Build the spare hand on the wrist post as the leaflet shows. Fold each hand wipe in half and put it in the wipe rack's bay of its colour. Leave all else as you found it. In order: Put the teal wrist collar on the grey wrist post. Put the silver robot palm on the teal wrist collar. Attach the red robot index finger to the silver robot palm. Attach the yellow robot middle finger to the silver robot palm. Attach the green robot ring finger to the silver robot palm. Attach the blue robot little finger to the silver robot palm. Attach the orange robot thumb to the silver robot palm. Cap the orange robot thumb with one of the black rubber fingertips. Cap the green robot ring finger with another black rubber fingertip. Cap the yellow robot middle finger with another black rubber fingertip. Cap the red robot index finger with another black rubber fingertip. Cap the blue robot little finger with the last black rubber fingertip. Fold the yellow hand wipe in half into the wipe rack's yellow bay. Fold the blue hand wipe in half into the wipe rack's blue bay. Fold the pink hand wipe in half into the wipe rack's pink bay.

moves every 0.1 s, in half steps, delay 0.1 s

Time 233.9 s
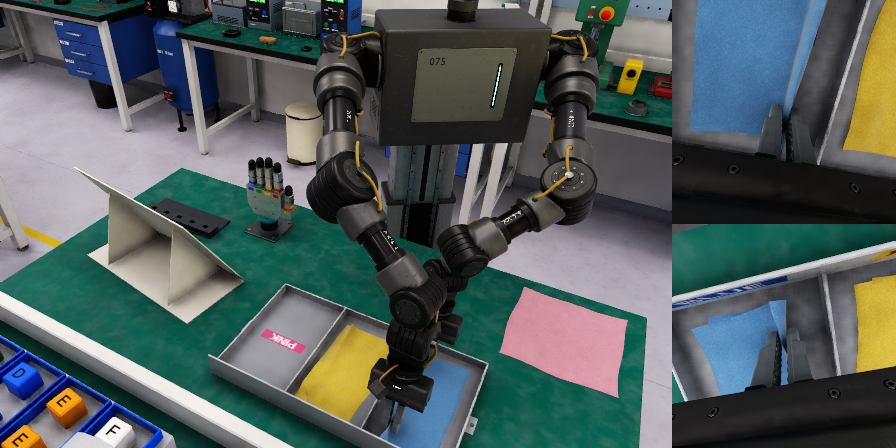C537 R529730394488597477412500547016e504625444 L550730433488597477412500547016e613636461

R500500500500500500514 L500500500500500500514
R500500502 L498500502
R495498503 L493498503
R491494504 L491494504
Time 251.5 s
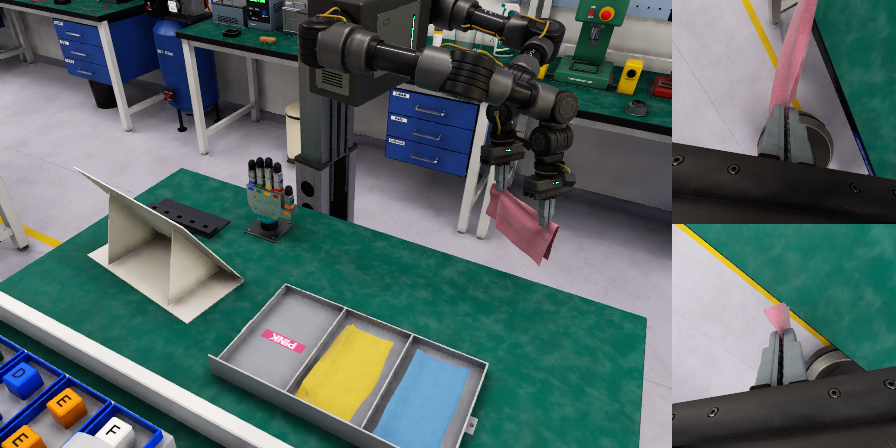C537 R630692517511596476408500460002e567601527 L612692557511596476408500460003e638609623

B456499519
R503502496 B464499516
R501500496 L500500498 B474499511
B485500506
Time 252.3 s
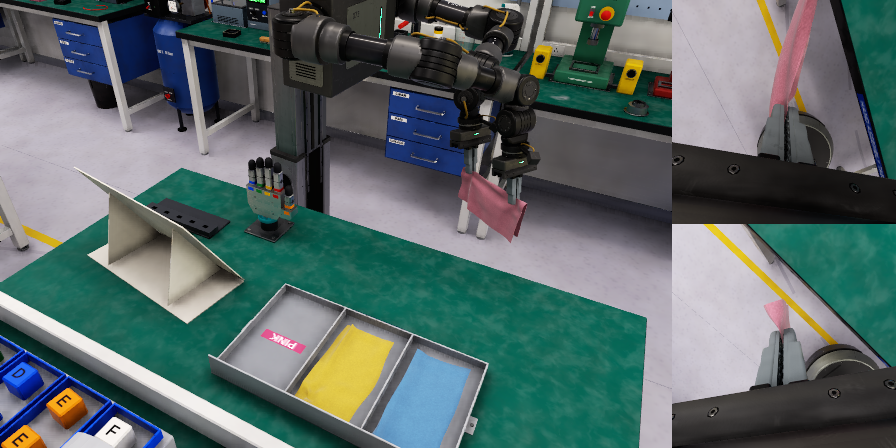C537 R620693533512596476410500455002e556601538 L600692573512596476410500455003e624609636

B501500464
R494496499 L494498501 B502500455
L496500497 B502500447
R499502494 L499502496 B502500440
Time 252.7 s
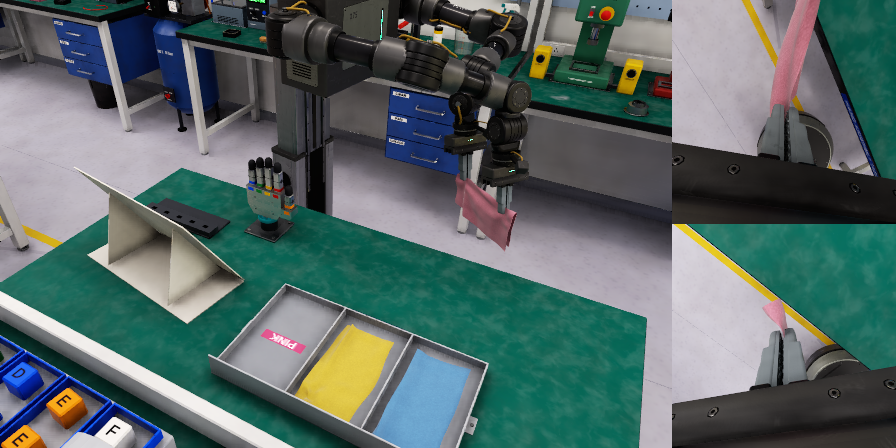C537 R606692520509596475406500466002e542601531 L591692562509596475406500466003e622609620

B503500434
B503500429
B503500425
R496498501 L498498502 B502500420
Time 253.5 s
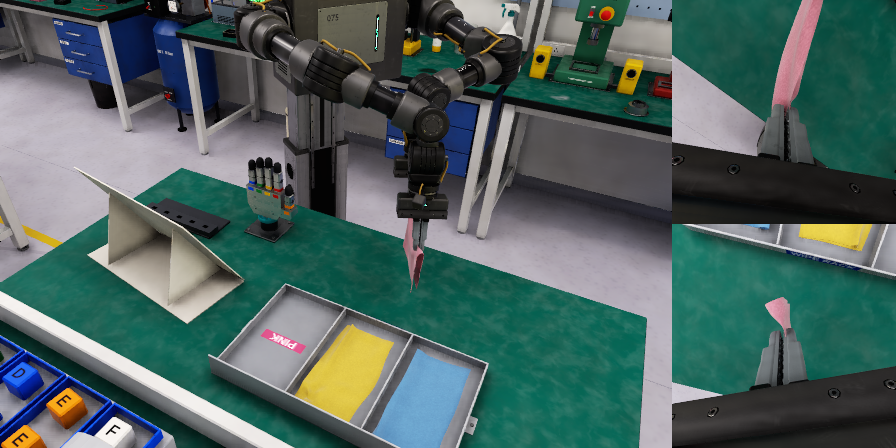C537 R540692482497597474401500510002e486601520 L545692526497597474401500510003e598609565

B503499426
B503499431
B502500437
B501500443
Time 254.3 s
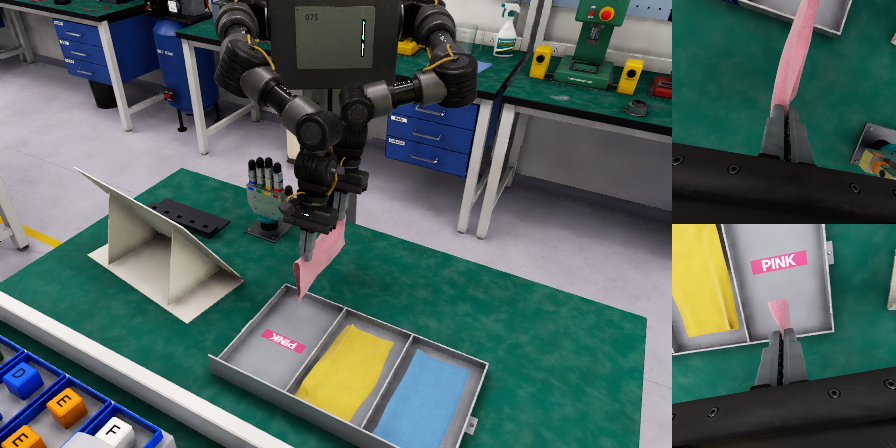C537 R480692476488597477410500545002e446601529 L500692515488597476411500545003e565609534

B500500488
R504498501 B503500496
B511500500
L502500498 B523500501
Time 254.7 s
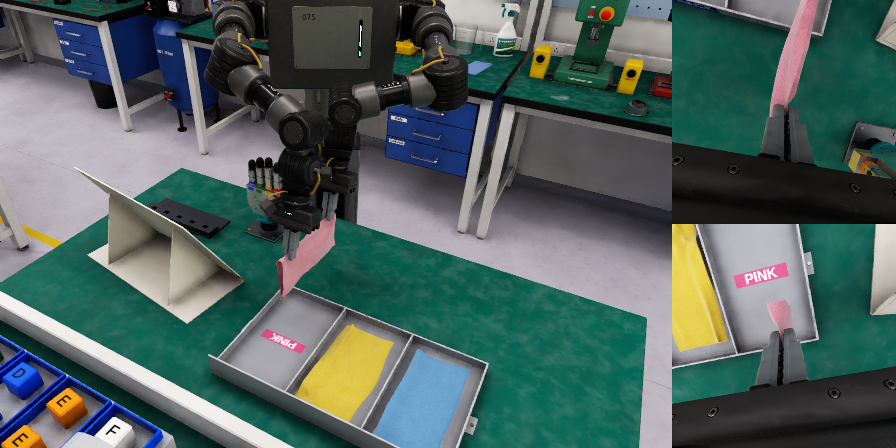C537 R475692476488596477412500548002e444601529 L496692515488596477412500548003e563609531

B535500501
B546500502
B553500502
B557500502
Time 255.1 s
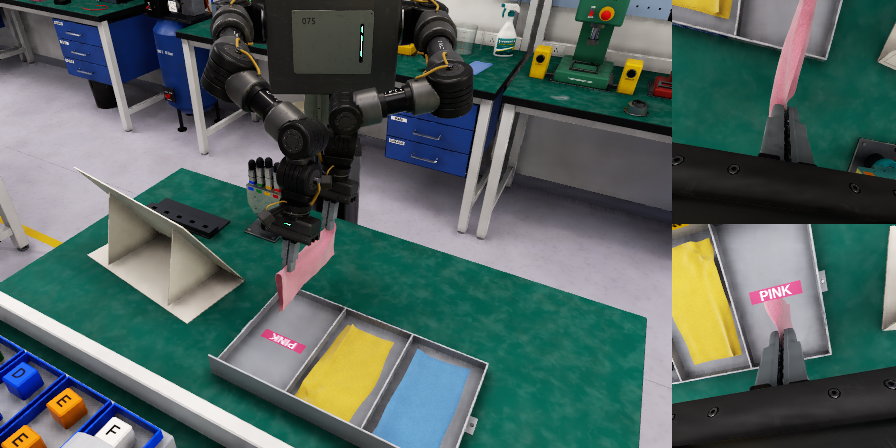C537 R475692459487596477412500548002e444601510 L497692498488596477412500548003e564609512

B557500501
B554500501
B549500500
B539500500
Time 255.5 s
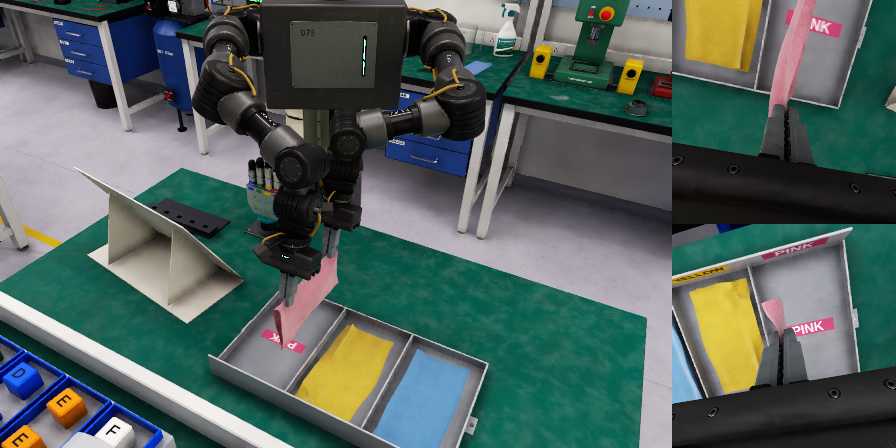C537 R476693435487597477412500547002e445601487 L498692474488597477412500548003e564609489

B529500500
B515500500
hold
hold
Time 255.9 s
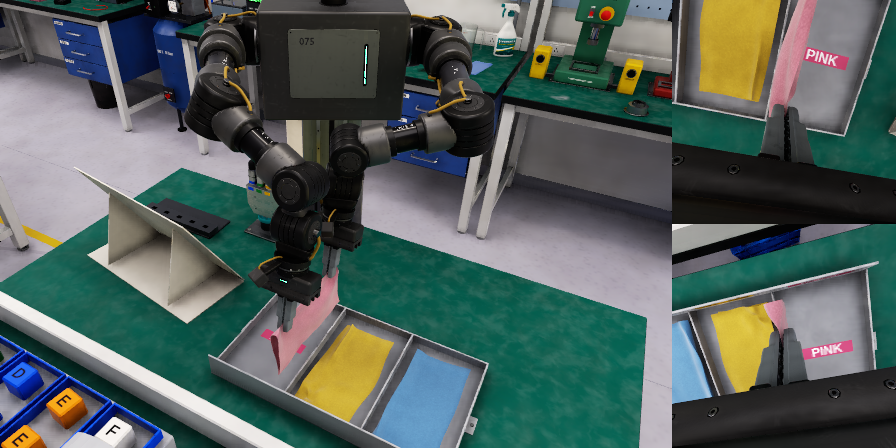C537 R477693423488597478412500547002e445601479 L498693462488597477412500547003e565609481

R501494508
hold
hold
hold
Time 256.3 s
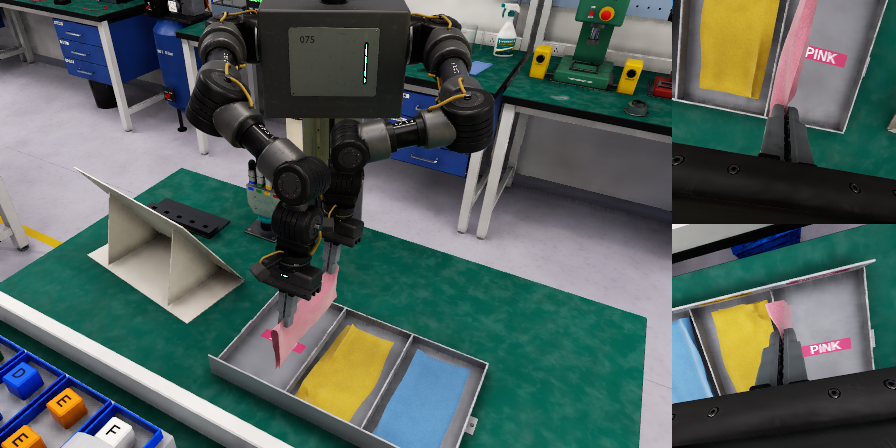C537 R477692425487596477412500547002e445601479 L498692464488596477412500547003e564609481

hold
hold
hold
hold
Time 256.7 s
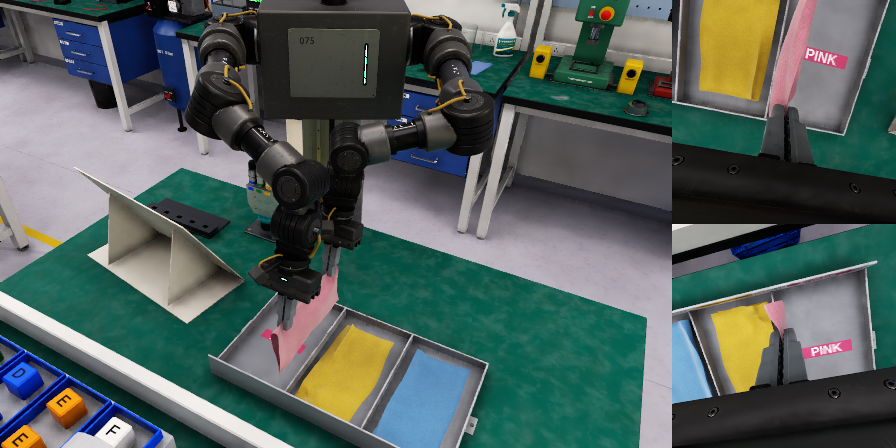C537 R477692425487596477412500547002e445601479 L498692464488596477412500548003e564609481

hold
hold
hold
hold
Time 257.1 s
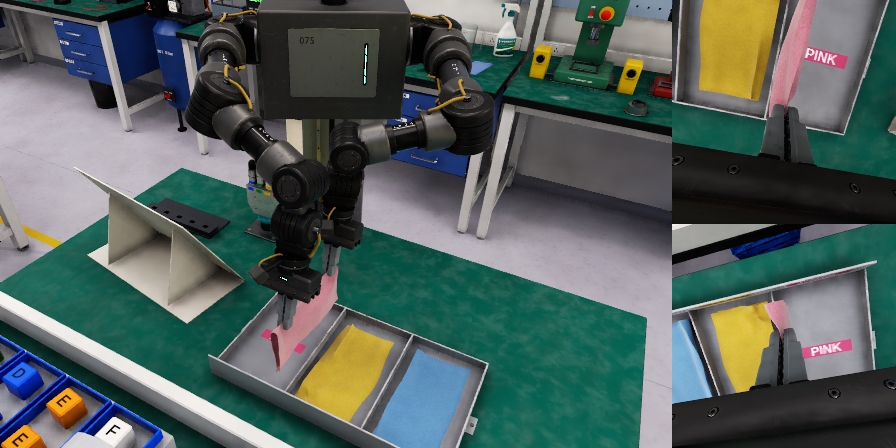C537 R477693425487597477412500547002e445601479 L498692464488596477412500548003e564609481

hold
hold
hold
hold
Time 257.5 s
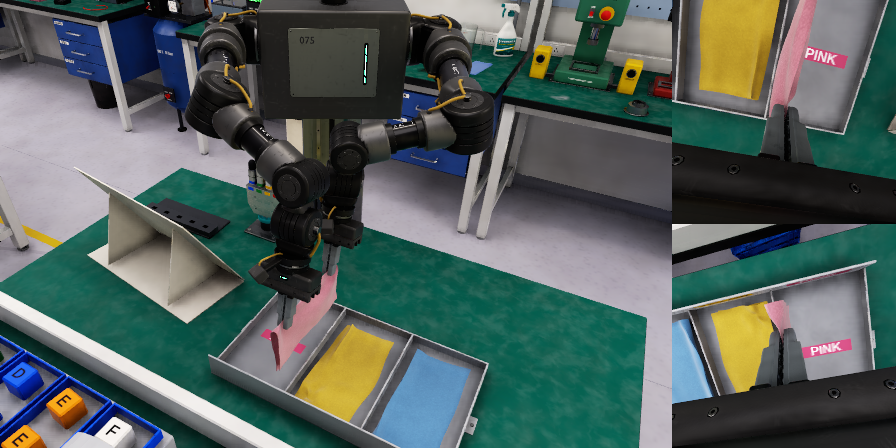C537 R477692425487596477412500547002e445601479 L498692464488596477412500548003e564609481

hold
hold
hold
hold
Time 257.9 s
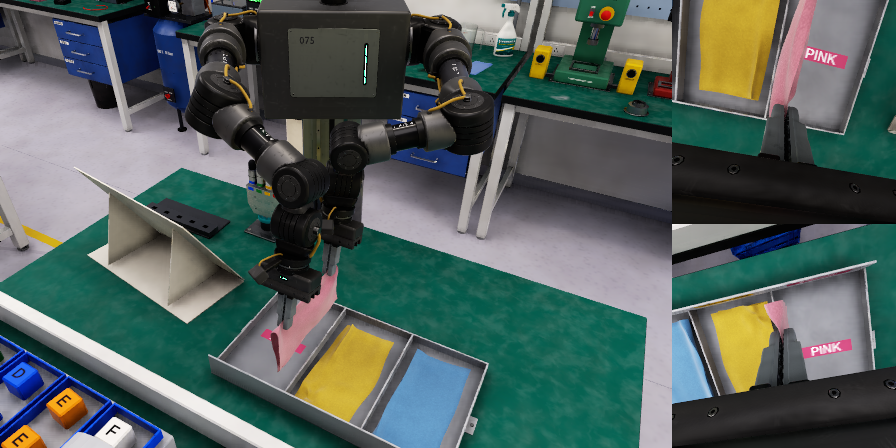C537 R477692425487596477412500547002e445601479 L498692464488596477412500548003e564609481

hold
hold
R500504500 L500504500
R498508498 L498508498
R497512495 L499512496
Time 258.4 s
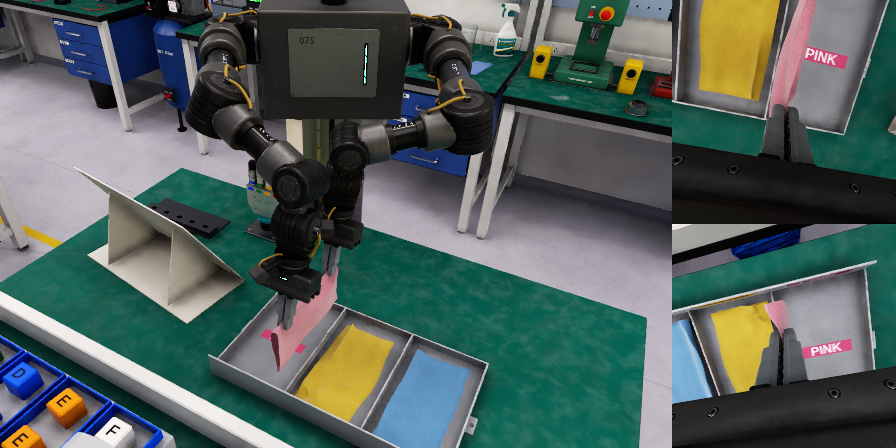C537 R477693425487596477412500547002e445602479 L498693464488596477412500548003e564610481

R497516495 L497516493
R497522493 L497520493
R497524493 L499524496
R497524495 L499524496
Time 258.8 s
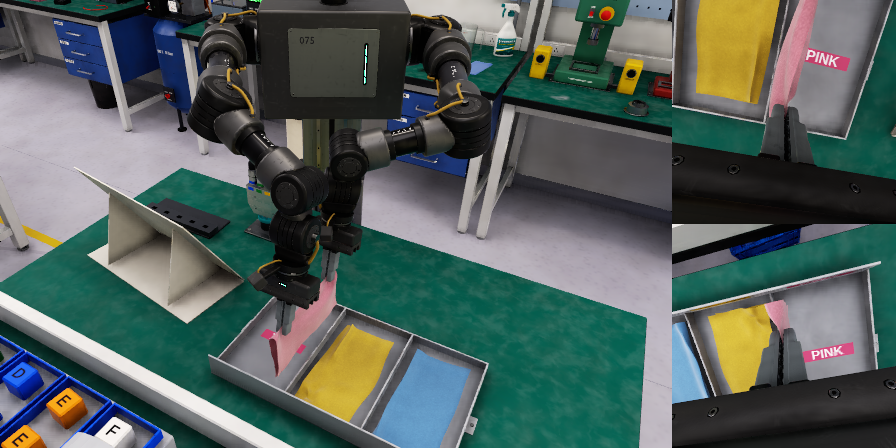C537 R476697423487597477412500547002e447605479 L497697462488597477412500548003e563613482

R498524498 L499524496
R498524498 L498522500
R496524499 L498524502
R493524503 L493524505
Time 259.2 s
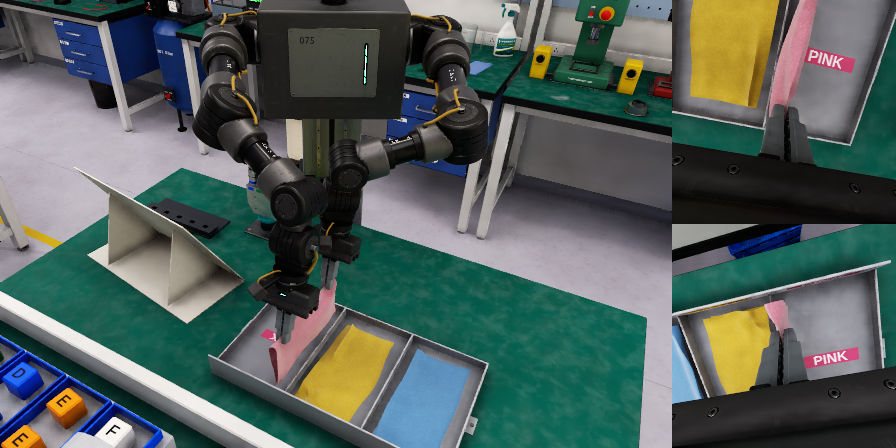C537 R475702423487597477412500547002e448609480 L497702462488597477412500548003e563616482

R491524506 L489522506
R488520508 L486520508
R484518507 L486518508
R484516509 L484516509
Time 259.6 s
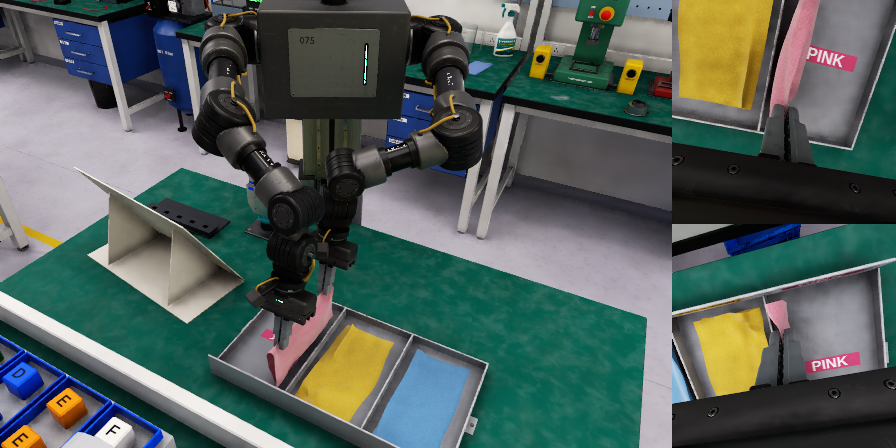C537 R473707424487596477412500547002e445611480 L494706463488597477412500548003e560620483

R482514511 L484516509
R482514511 L482516511
R480514511 L481514513
R482514511 L480512511
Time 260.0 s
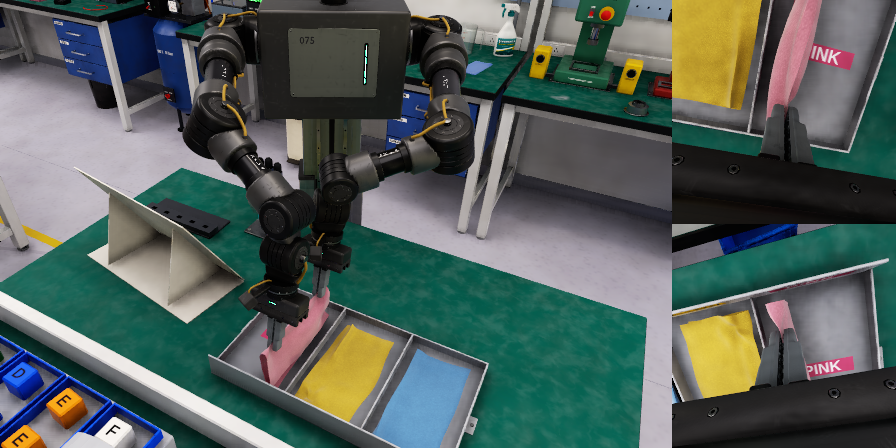C537 R470710426487596477412500547002e440613480 L491710465488597477412500548003e556623484

R480514509 L482514509
R482516509 L482516511
R482516509 L484516511
R484516509 L484516511e481506505
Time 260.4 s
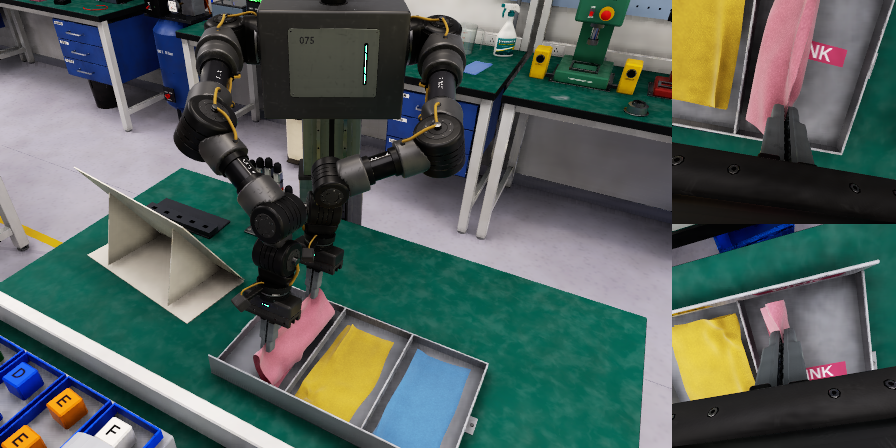C537 R466713428487596477412500547002e436614480 L487713467488596477412500548003e552625485

R484516509 L484518511
R482518509 L484518509
R482518511 L484518509
R484516509 L484516509
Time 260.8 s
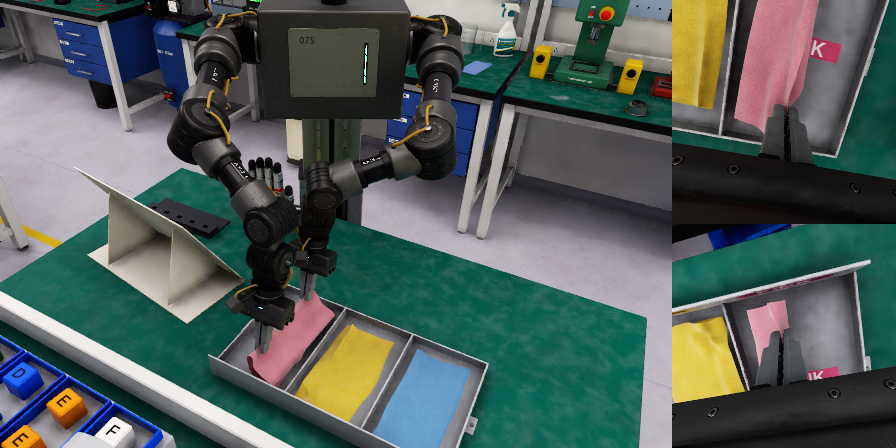C537 R462717430487596477412500547002e432616480 L483717469488596477412500547003e548627486

R484516509 L486516510
R484516509 L484516509
R484518509 L484516511
R484518509 L482516511
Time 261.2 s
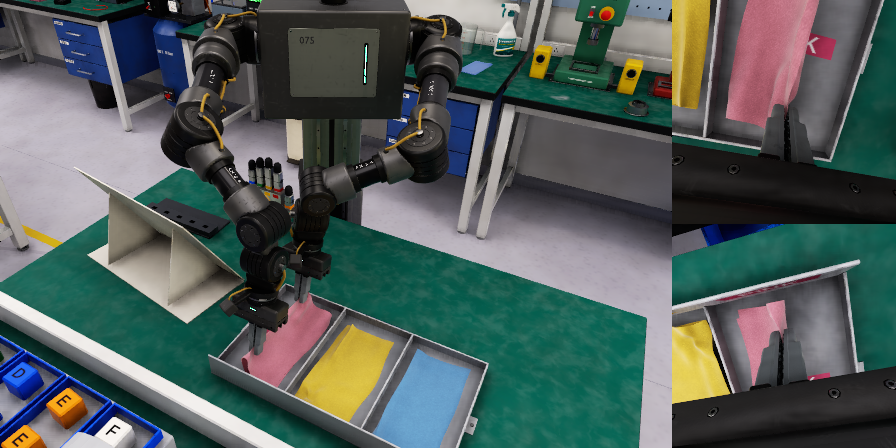C537 R459720432487596477412500547002e429618480 L480720471488597477412500548003e545630488

R482516511 L484516509
R482516509 L482516511
R484518509 L484518509
R484518509 L486518510
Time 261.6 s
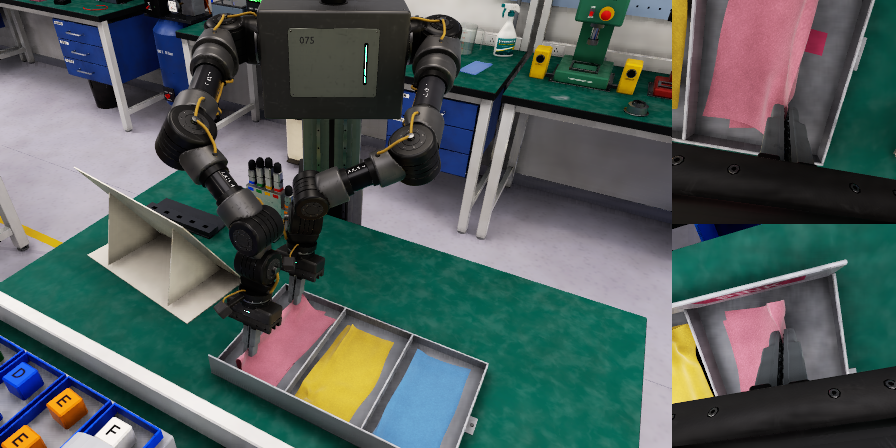C537 R455724434487596477412500547002e426620481 L476724473488597477412500548003e541633490

R484520507 L486518508
R489518506 L488518508
R491516504 L491518506
R493512503 L495512505
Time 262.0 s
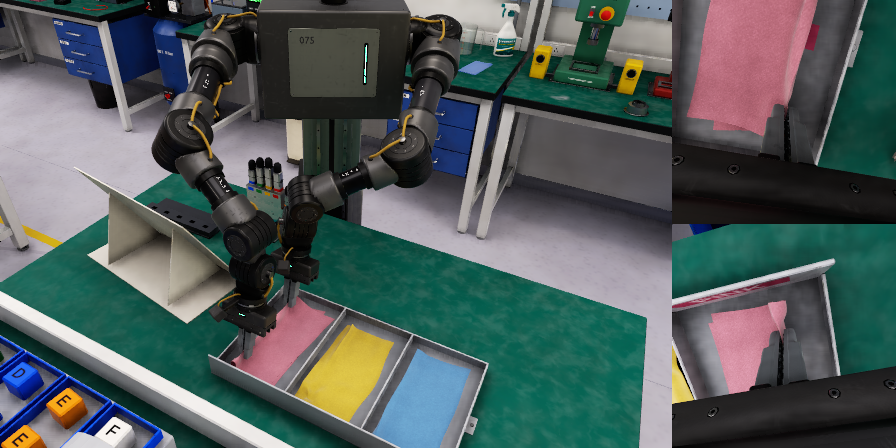C537 R452728435487597477412500547002e424623482 L474728474488597477412500548003e538636492

R496510501 L496508501
L498504502
hold
hold
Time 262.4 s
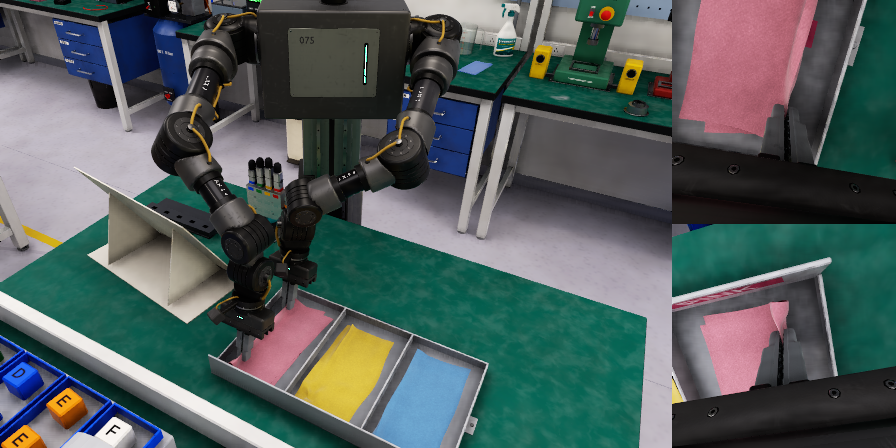C537 R451730436487596477412500547002e424624482 L473730474488596477412500548003e537636493

hold
L498500502
L495502503
L493502505
L491504504
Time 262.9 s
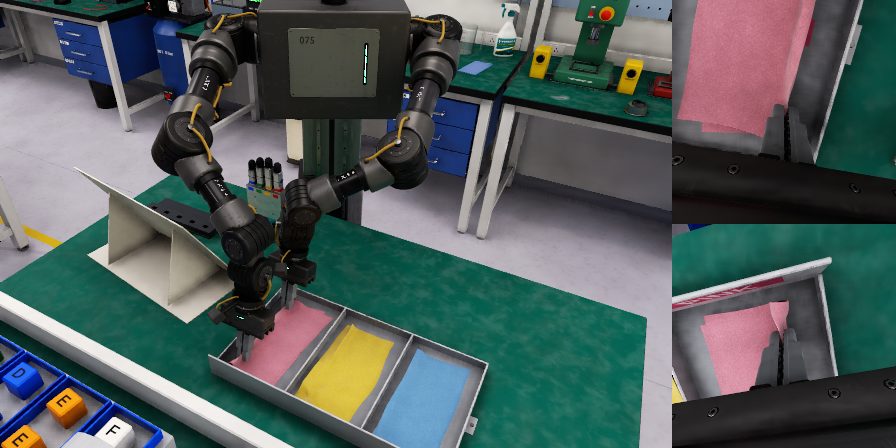C537 R452730436487596477412500547002e424624482 L472730475487596477412500548003e536637493

L489504504
L491502504
L491502504
L493502505
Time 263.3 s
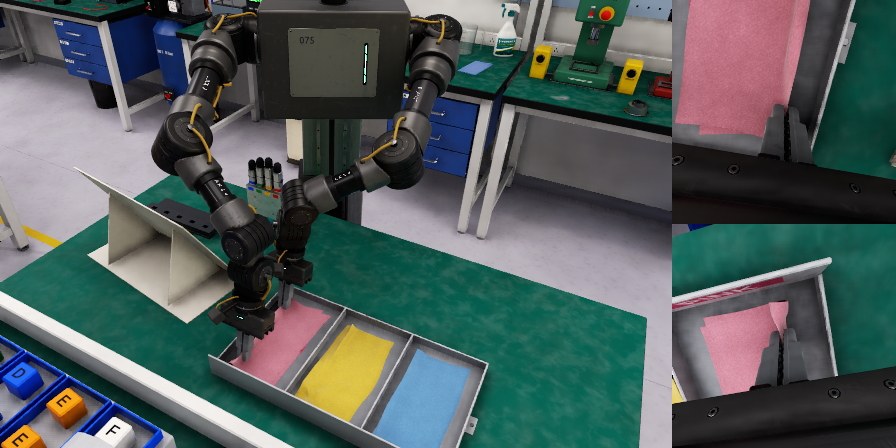C537 R452730436487596477412500547002e424623482 L470730476488596477412500548003e534637494

hold
hold
hold
R500500500500500500515 L500500500500500500509
R500500500500500500514 Le496492497
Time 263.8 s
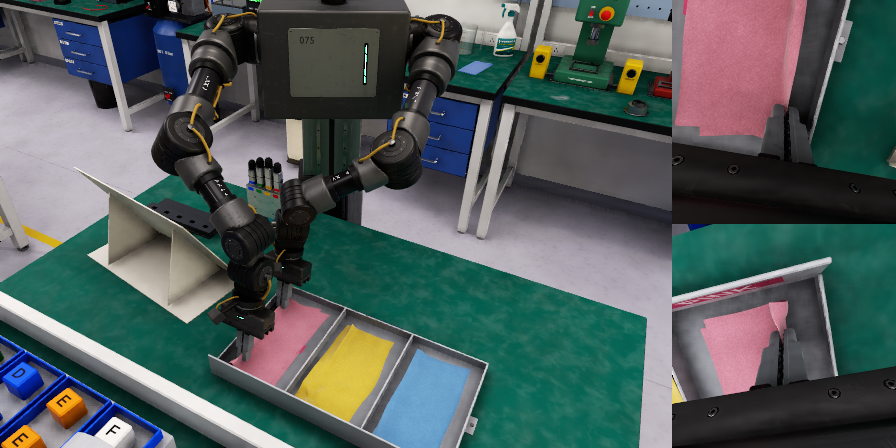C537 R452730436487597477412500547002e424623482 L469731476488596477412500548006e534637494

hold
hold
R498500502500500500512 L500500502500500500504
hold
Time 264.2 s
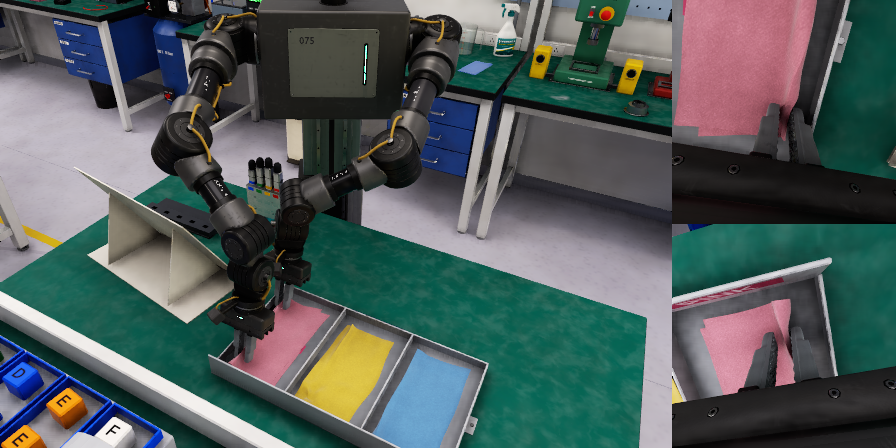C537 R451730436488597477412500547016e424624482 L469731476488596477412500548016e533637494

R497498504 L500498500
R495496503 L502494500
R493490503 L500486500
R493484505 L500480502
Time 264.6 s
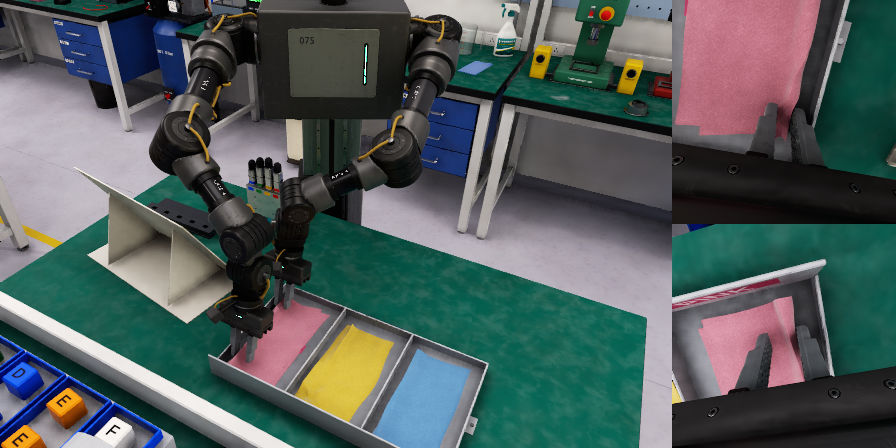C537 R450729436487596477412500547028e422623482 L469729476488596477412500548016e534636493

R493474505500500500504e489474496 L498470502500500500506
R495462503 L498460502
R498448502500502500513 L500448500500500500524
R498438502 L504438501
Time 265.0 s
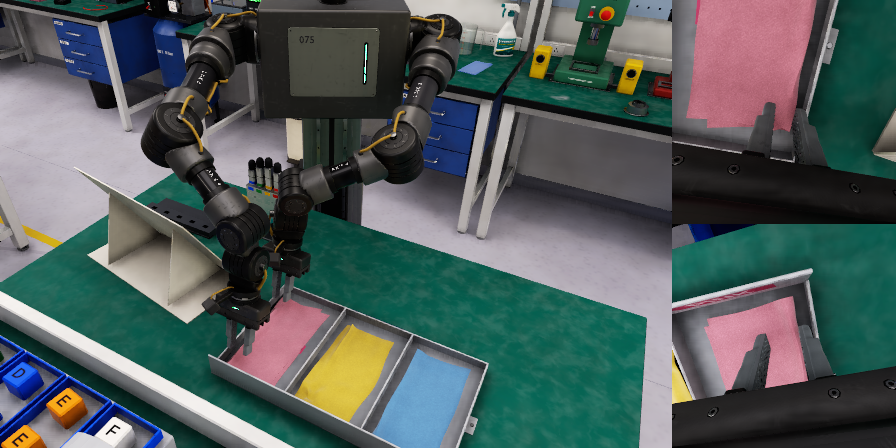C537 R449721437487596477412500548045e419616481 L469721477487596477412500548034e535631491

R500432500500500500515 L505430497500500500526
R502428500 L505428497
R500434502 L505436497
R500446500 L504448499e502462488
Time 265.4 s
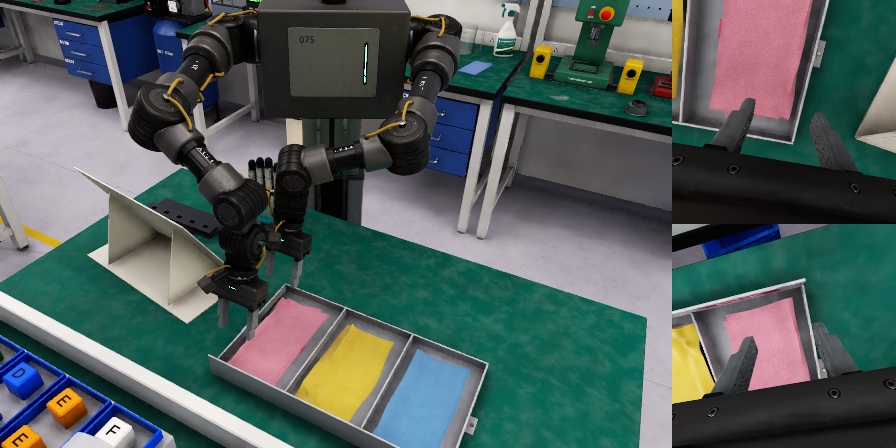C537 R449707437488596476412500548060e415606481 L470707476487596476412500548060e537623488

R500464500 L502466498
L502484498
hold
hold
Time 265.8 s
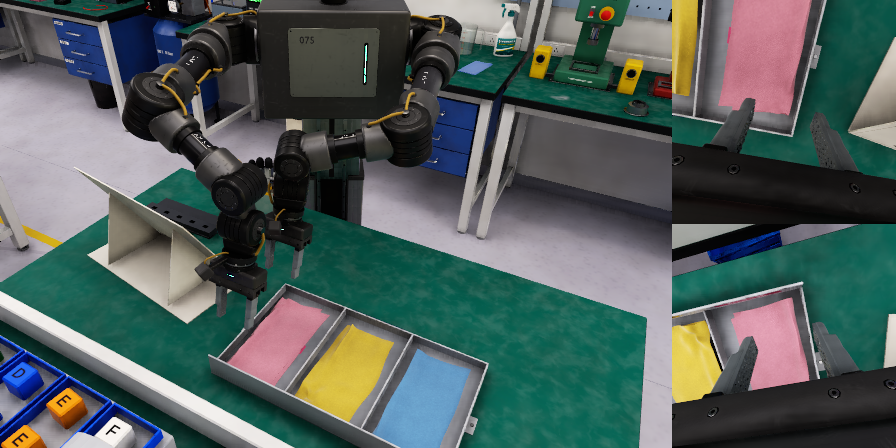C537 R449702437487596477412500548060e414603481 L470702476487596477412500548060e537620487

R500500500
B499500503
B495500511
B490500523
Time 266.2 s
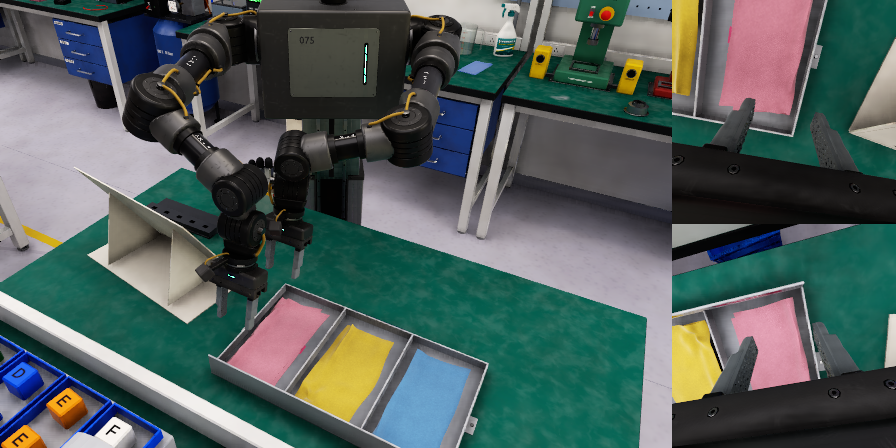C537 R451703437488596477412500547060e416603480 L472702476488596477411500547060e538620488

R504496503 B485500536
R508496503 B480499547
L506498503 B476499556
B472498564
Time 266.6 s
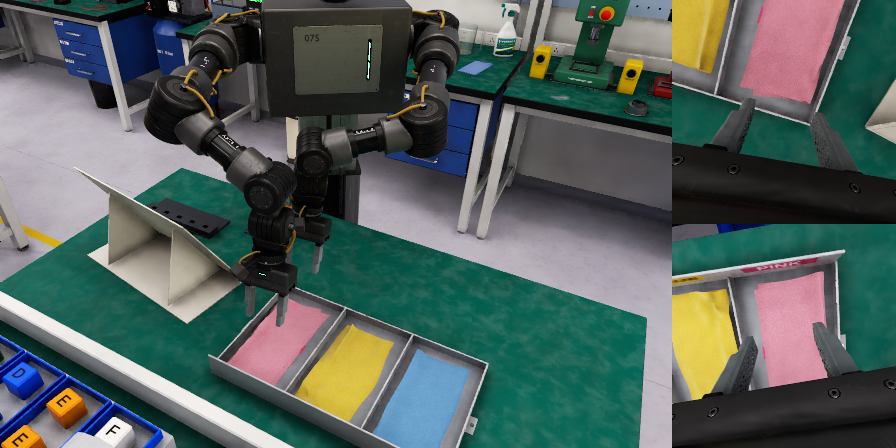C537 R472702440491596475406500534060e431603478 L487702481491596475406500534060e551620503

B469498570
R500498500 B467498575
R500498502 B466498577
R502498502 B467498577
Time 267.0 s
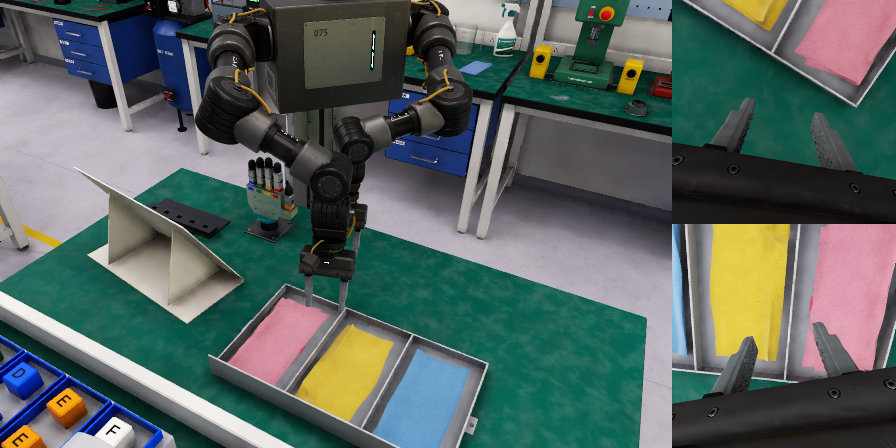C537 R504702452497596474401500513060e456603480 L510702496497596474401500513060e568620530

B467498576
L500500500 B469498572
B470498567
B474498558
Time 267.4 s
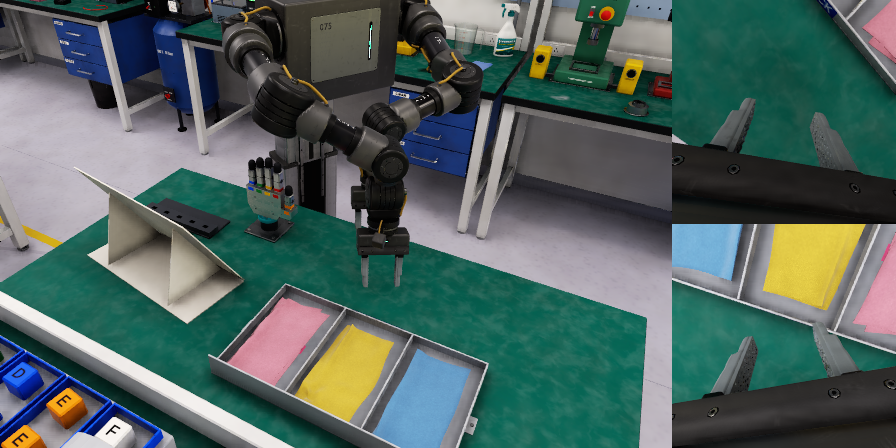C537 R533702470502596474400500491060e480603487 L529702514502596474400500491060e578620560

R496500499 B478499549
B483499537
R497502495 B488499526
L497502495 B494499515
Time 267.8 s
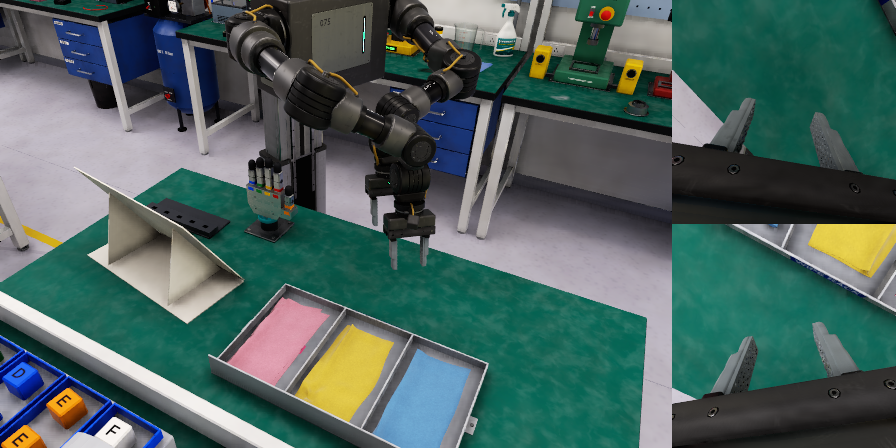C537 R547702483506596474402500479060e492603493 L538702526506596474402500479060e581620578

R497502495
hold
L500500498
hold
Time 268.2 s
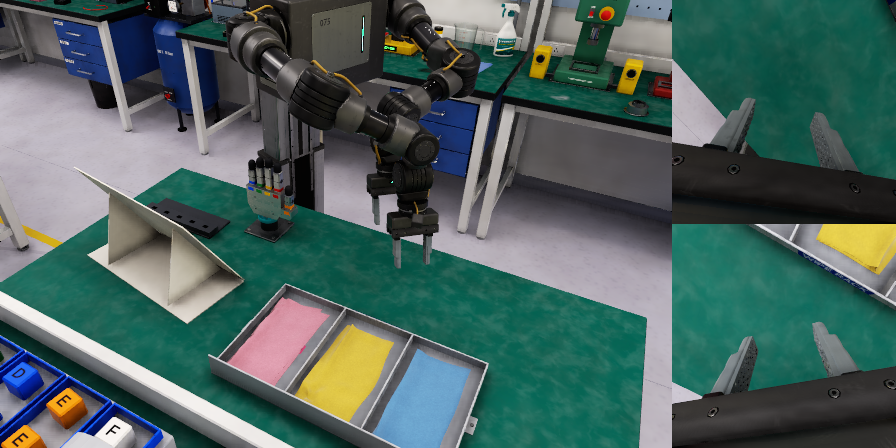C537 R547703483506596474402500478060e492603493 L538703526506596474402500478060e580620579

hold
hold
hold
hold
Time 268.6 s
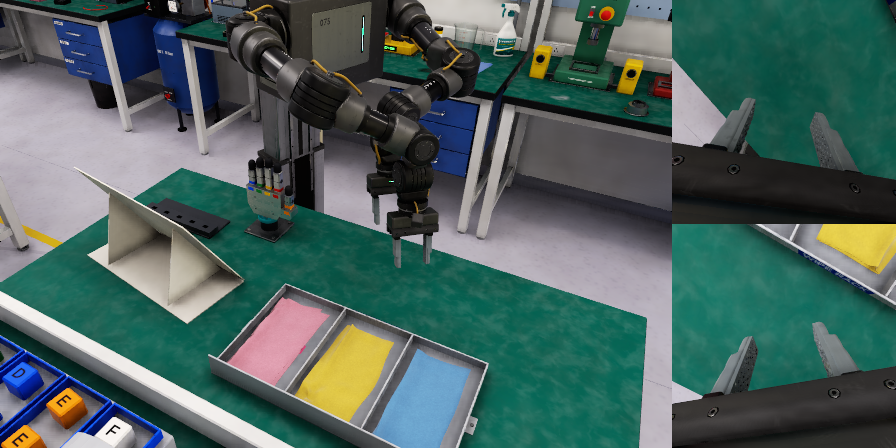C537 R547702483506596474402500478060e492603493 L538702527506596474402500478060e580620579

B500500500
hold
hold
hold
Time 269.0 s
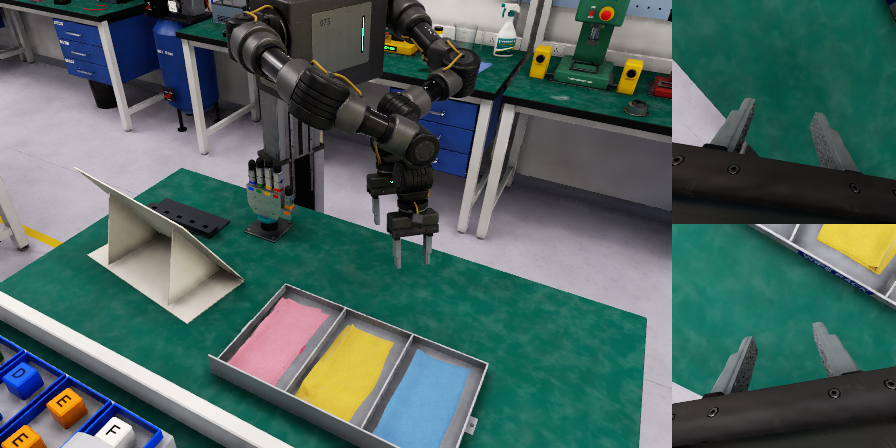C537 R547702483506596474402500478060e492603493 L538702526506596474402500478060e580620579

hold
hold
hold
hold
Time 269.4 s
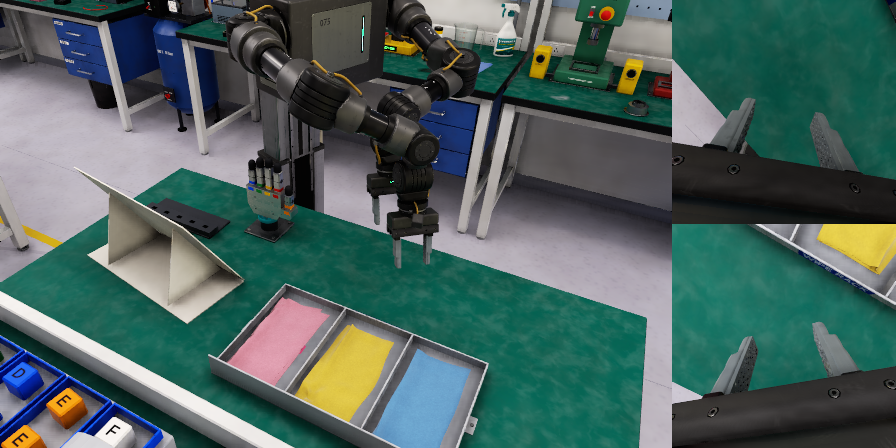C537 R547702483506596474402500478060e492603493 L538702526506596474402500478060e580620579

hold
hold
hold
hold
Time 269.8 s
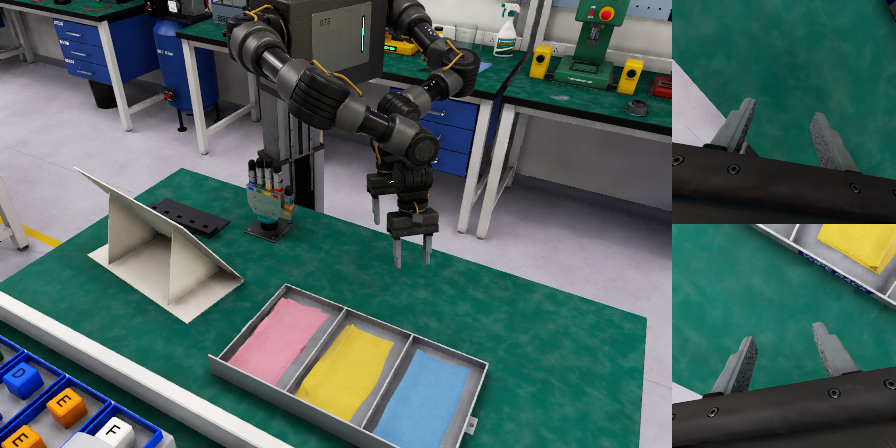C537 R547702483506596474402500478060e492603493 L538702526506596474402500478060e580620579

done
